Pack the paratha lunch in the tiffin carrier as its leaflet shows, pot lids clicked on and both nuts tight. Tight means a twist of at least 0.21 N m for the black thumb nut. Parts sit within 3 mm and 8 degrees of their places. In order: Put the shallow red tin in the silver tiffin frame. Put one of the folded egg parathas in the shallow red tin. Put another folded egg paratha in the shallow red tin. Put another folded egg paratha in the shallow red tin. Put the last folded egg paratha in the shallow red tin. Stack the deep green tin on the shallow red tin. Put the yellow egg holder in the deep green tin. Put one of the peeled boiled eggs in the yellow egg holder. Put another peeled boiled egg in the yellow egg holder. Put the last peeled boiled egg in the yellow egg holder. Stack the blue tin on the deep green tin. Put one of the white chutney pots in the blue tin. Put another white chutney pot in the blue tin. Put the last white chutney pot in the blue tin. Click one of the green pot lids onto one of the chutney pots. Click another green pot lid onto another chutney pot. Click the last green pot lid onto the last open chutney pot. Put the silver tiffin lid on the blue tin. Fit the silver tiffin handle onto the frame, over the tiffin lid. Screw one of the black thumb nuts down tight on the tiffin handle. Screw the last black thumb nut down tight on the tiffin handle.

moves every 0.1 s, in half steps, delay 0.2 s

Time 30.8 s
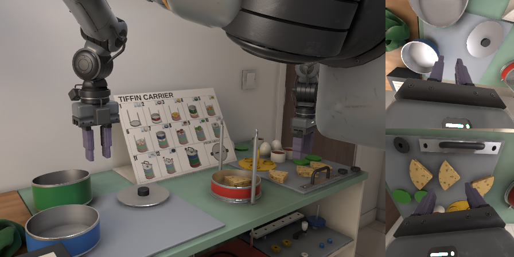C513 R598588524499600500430499428071e647487478 L445564443500600500580499560030e454469373

R550534521500516500500
R527542508e498510500
R510542501502502500500
R500532500
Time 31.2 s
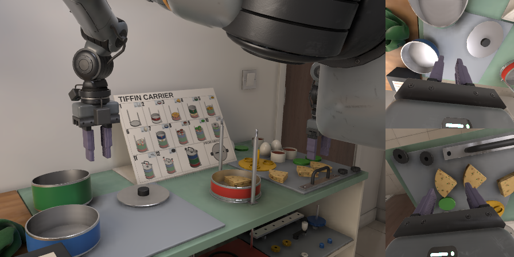C513 R612593530499600499420499440071e650490477 L445564443500600500580499560030e454469373

R500524500
hold
hold
hold
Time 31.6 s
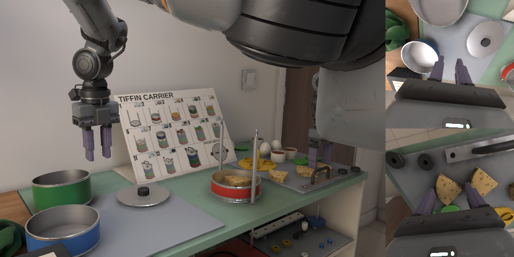C513 R612600530499600500420499440071e649492477 L445564443500600500580500560030e454469373

R500500500500500500496
hold
hold
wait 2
R500500500500500500496
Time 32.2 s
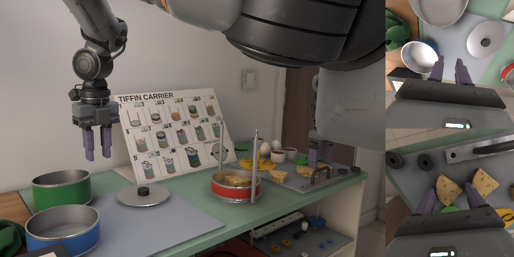C513 R612600530499600500420499440067e649492477 L445564443500600500580500560030e454469373

hold
R500500500500500500496
hold
R500500500500500500496
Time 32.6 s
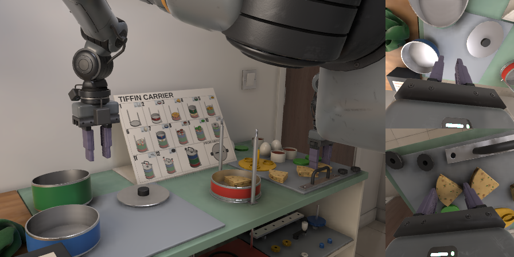C513 R612600530499600500420499440060e649492477 L445564443500600500580500560030e454469373

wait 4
R500488500
R498474500
R498462502
R500454500500498500500
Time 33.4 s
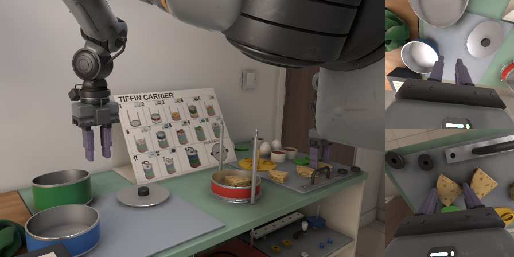C513 R612597530499600500420499440060e650491477 L445564443500600500580500560030e454469373

R493454495500490500500
R485462492500480500500
R476478487498470498500
R472494486498466498500
